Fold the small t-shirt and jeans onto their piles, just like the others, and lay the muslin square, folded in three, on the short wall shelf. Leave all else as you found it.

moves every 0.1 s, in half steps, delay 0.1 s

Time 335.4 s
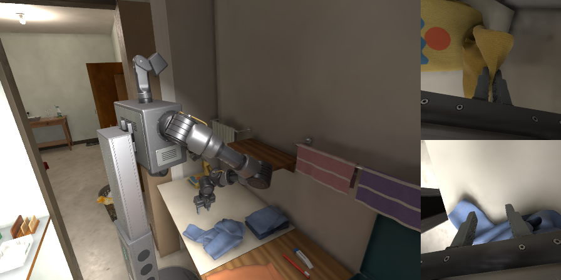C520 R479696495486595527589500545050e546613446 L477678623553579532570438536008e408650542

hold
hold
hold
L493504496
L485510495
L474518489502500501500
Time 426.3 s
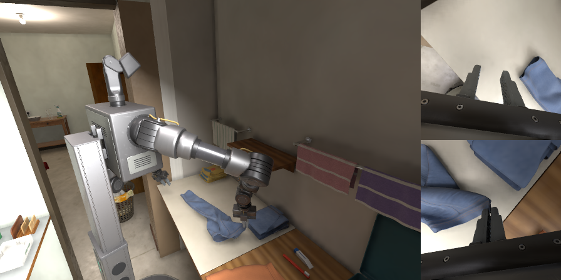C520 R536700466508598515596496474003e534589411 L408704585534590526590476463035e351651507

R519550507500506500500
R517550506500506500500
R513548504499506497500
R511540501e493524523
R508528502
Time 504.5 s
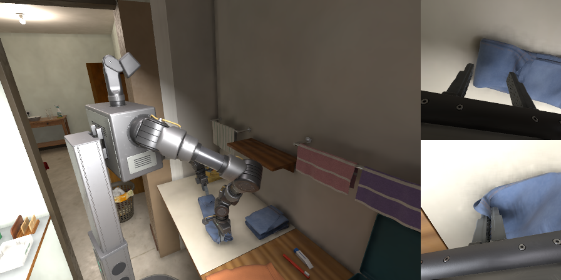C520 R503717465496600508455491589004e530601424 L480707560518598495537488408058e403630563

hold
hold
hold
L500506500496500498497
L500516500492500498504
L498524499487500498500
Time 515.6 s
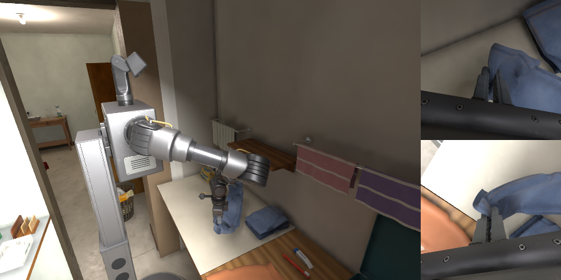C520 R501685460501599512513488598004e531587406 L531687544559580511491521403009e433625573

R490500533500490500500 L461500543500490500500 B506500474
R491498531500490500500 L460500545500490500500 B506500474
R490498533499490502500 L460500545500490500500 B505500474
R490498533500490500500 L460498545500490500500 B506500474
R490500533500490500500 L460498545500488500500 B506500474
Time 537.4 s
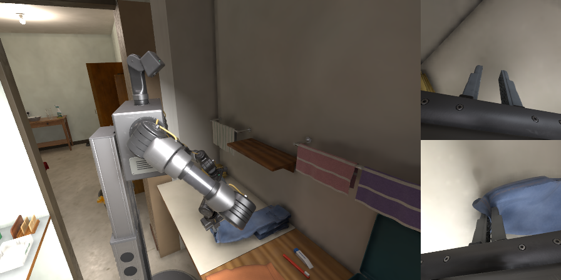C520 R497708472514594531584472547004e518617396 L511691552546585524469541414030e428635589

R499500470500512500500 L501500498 B500500523
R498500472500510500500 B500500522
R499500470500510500500 L502500496 B500500521
R498500472502508501500 L502500496 B500500520
R500498473502508501500 L504498496 B500500519
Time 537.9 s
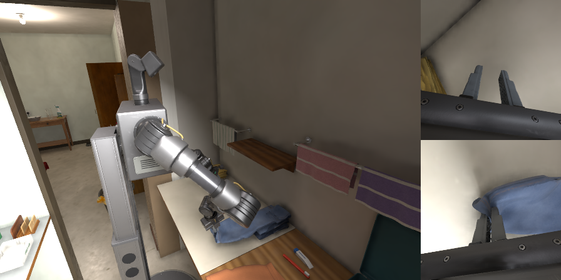C520 R496709471514594531584472546004e522618398 L505691560544585528476541412030e419635590

R501498476501508498500 L504498496500502500500 B500500517
R501500476501508498500 L504500496 B500500516
R497500479500508500500 L504500493500502500500 B500500513
R498500481500506500500 L505500494 B500500512
R500500482500506500500 L505500494500502500500 B500500510
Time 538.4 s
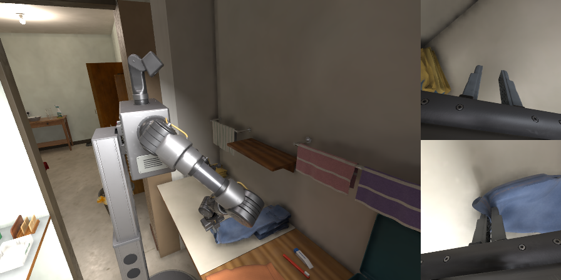C520 R496708471515594531585472545004e524617398 L501691564543585530480541411030e414636589

R501500485500506500500 L505500494 B500500508
R500500487 L506498492500502500500 B500500505
R499500488500504500500e503496495 L508498493500502500500 B500500503
R500500491 L507500495
R500498496 L506500496500502500500
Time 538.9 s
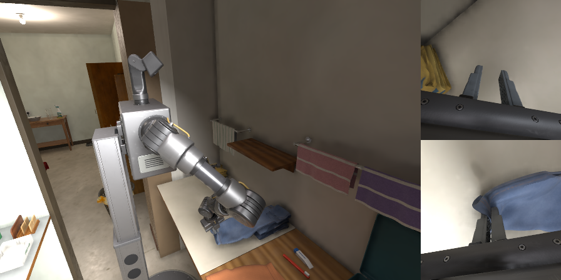C520 R497709469515594531585472544004e526617398 L500690564542585530481541411030e413636588

R500498496500502500500 L504500496
L504500496500502500500
R499500497 L502500496
hold
hold
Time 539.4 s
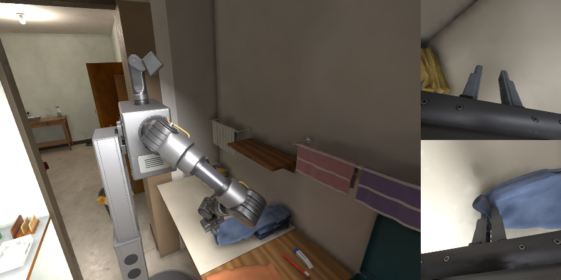C520 R497708468515594530586472543004e525617397 L501691563543585530480541411030e414636588

hold
R495496497
R489494495
R487492491498500499500
R487490491
R487486494498500499500
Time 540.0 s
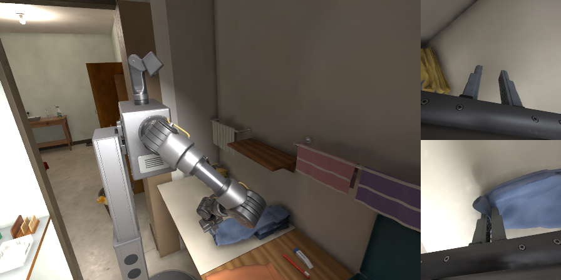C520 R495707467516594530586472543004e525617396 L501691563543585530479541411030e414636588

R489486495498500499500
R496482498496500498500
R504478500
R513474506499502497500
R518470509499502497500
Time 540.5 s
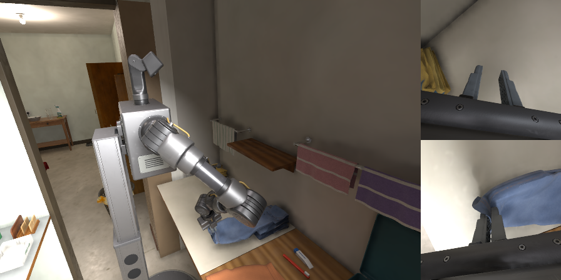C520 R495702466517594528586472543004e526616397 L501691563543585530479541411030e414636588

R522466513499500497500
R527462513499500497500
R530460517499500497500
R532460516497502496500
R536458518498502495500e531468545
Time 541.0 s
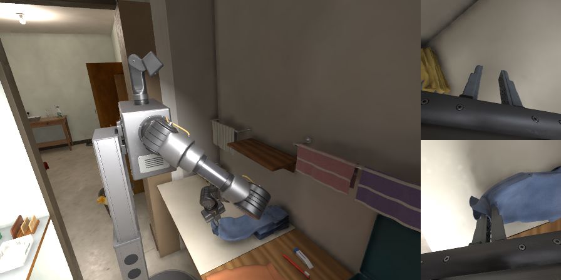C520 R501693470519594527585470543004e531611402 L501691563543585530479541411030e414636588

R538456519
R539458520500500496500
R538460521500500496500
R538464519499500493500
R538466517499502493500
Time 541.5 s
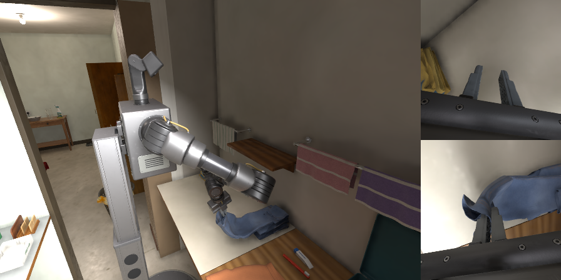C520 R510683475523593527584467543004e537603411 L501691563543585530480541411030e414636588

R540468518499502493500
R541468521502502492500
R541468521503502490500
R543466521504502488500
R547466523503502486500
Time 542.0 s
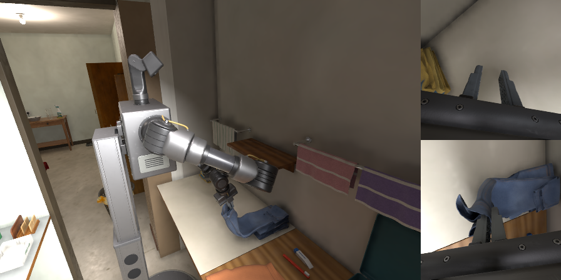C520 R520675479530591528582460541004e541596416 L501691563543585530479541411030e414636588

R548468524503502486500e513472524
R549470527504502484500e512474521
R554470527504502484500e510476516
R554474527504504482500e508486511
R553478524506504483500e503490504
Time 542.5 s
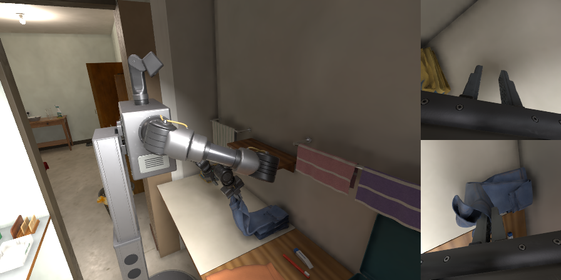C520 R534668486543585529576448538004e543590420 L501691563543585530479541411030e414637588

R549484522506502483500e501494498
R547488523505502485500
R544496524504502487500
R546500525504500487500
R545508522505500485500
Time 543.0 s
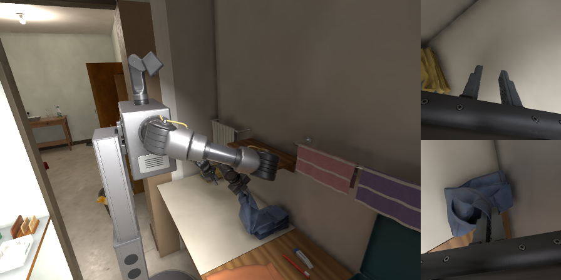C520 R545666492553579531571439535004e543590420 L501691563543585530479541411030e414636588

R543514521508500484500
R543518521508500484500
R546520521505500485500e503490508
R545522522505500485500e504484522
R545526522504500487500e505486531
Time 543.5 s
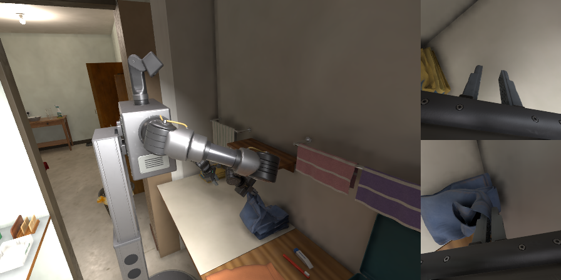C520 R556671497562570534563429532004e543589420 L501691563543585530479541411030e414637588

R543530521506500487500e501492534
R541530521505500489500e499498533
R539530520504500493500e496504536
R537530521
R537530521501500498500
